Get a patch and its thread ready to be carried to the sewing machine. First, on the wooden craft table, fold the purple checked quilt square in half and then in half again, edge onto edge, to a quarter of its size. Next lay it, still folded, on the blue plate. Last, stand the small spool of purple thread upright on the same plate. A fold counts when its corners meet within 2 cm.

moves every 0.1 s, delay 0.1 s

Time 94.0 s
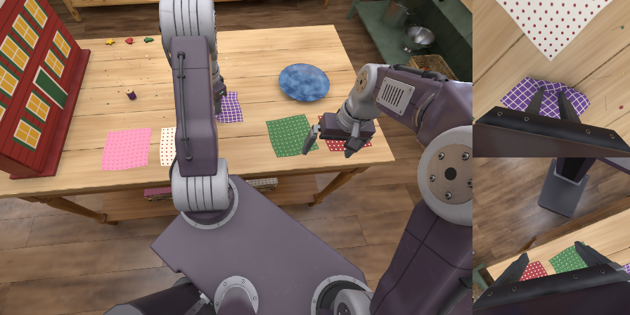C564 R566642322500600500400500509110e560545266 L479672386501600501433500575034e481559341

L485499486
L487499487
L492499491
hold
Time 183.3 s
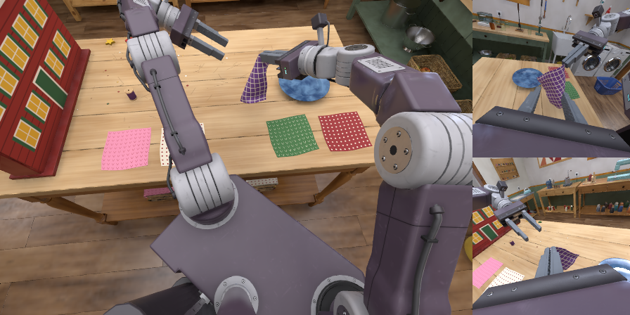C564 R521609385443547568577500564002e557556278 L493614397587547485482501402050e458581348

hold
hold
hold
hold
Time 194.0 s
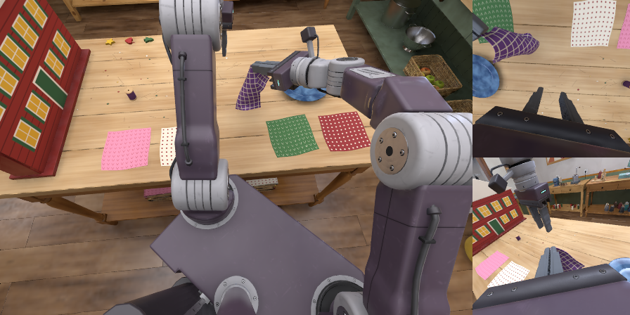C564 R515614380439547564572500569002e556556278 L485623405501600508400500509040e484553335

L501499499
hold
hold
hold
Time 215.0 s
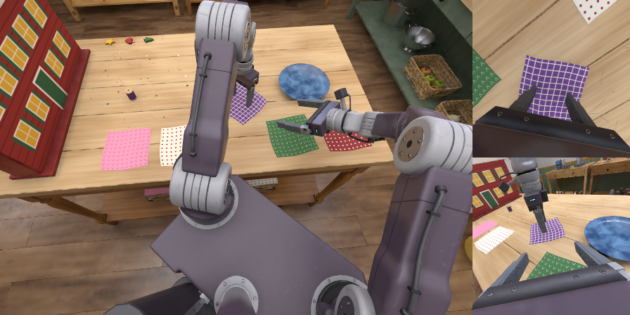C564 R546652366437553557567500574110e575570285 L506669395500600500427500568068e495563343

L500510499
L500506498
hold
hold
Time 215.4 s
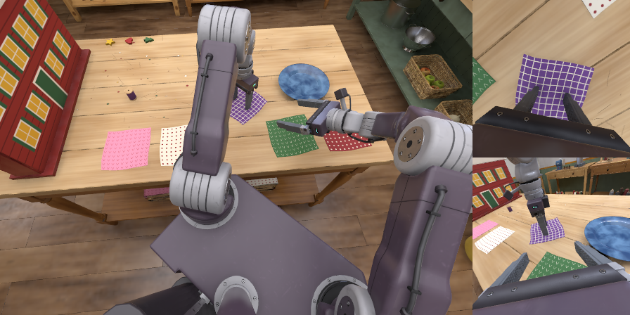C564 R546652367437553557567500574110e575570286 L506673395500600501427500568059e496566345

L500502499
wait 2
L499502499500500500500
hold
L499502499500500500500
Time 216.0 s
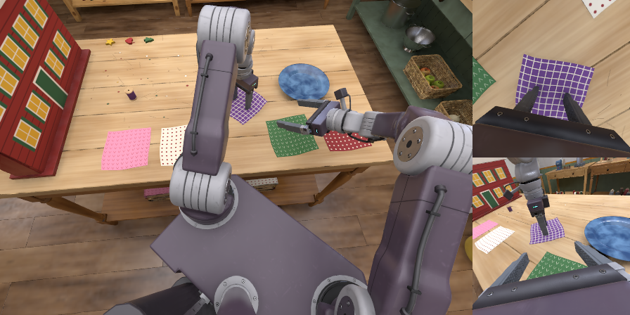C564 R546652367437553557567500574110e575570286 L506673395501600500427500568059e495566345

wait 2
L499502499500500500490
L499502498500500500490
L499502499500500500490
L500502499500500500490
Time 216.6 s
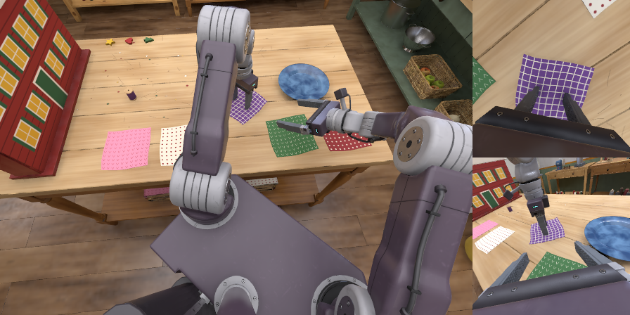C564 R546652367437553557567500574110e575570286 L506673395501600501427500568050e495566345

L500502499500500500490
L499501498500500500490
L499499498500500500490
L500496499500500500490
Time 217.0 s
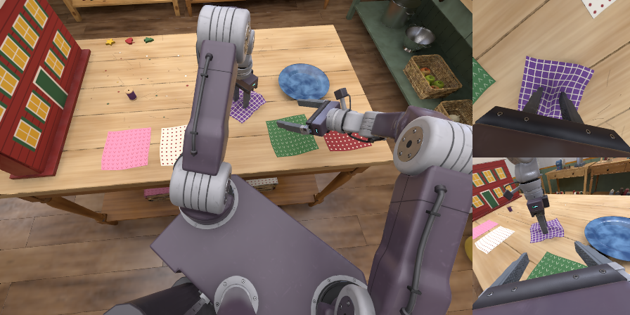C564 R546652367437553557567500574110e575570286 L506673395501600500427500568030e495566345

L501495499500500500490
L501496499501500500470
L500497499
hold
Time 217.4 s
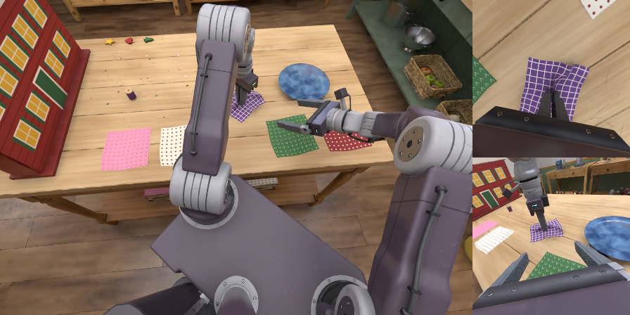C564 R546652366437553557567500574110e575570285 L506672395501600501427500568002e495565344

L500498499
hold
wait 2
L500500498500499500500
L500501498500498500510
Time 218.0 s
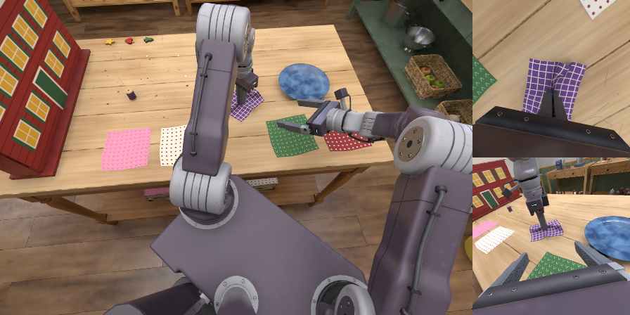C564 R546652366437553557567500574110e575570285 L506672395501600501427500568002e495565344

L500501499
L500501499500499500522
hold
hold
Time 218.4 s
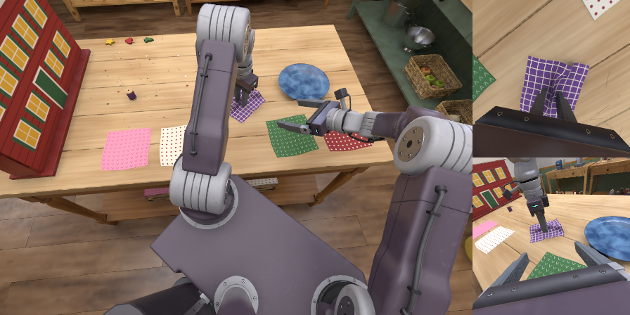C564 R546652366437553557567500574110e575570285 L506673395501600501425500566024e495565344

L500499499
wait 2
L499499499503500504506
L499498500505500506500
L500499500504500505500
L500500499503500503500
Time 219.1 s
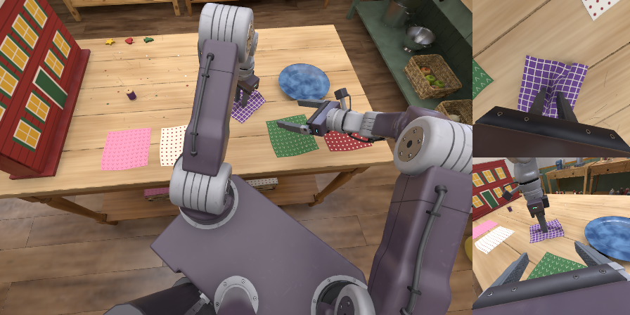C564 R546652366437553557567500574110e575570285 L505672395495600505425493566030e497564343

L499500497
L497501496
L496501495
L496501495
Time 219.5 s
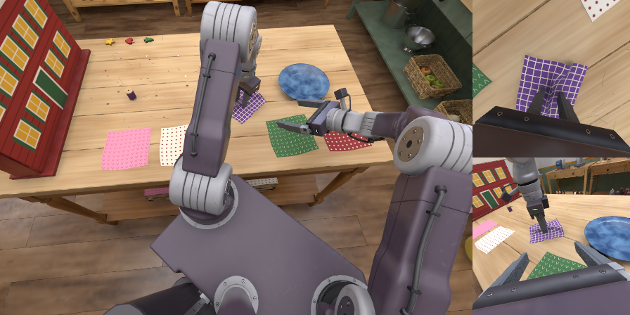C564 R546652367437553557567500574110e575570285 L505672395494600507426491566030e497563343

hold
L499501497
hold
hold
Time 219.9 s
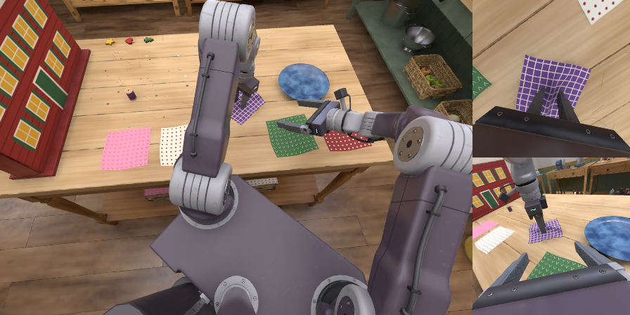C564 R546652367437553557567500574110e575570285 L504672394494600507425491566030e497562342

L499499498499500499504
L500498499497499497509
L501497500497495496500
L502498499498490497505
L502498499498487497500
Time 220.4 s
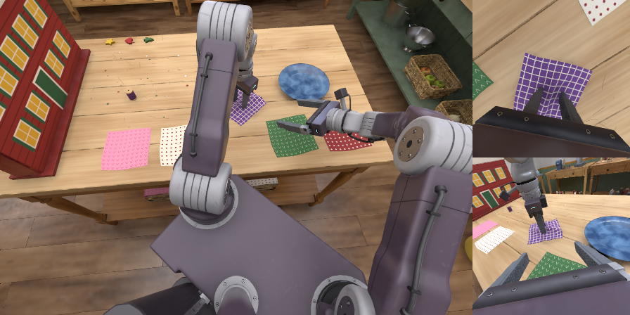C564 R546652366437553557567500574110e575570285 L504672394497600504423496564039e496563343

L502498499498487497500
L501500500499492498500
L500503499
L500504499
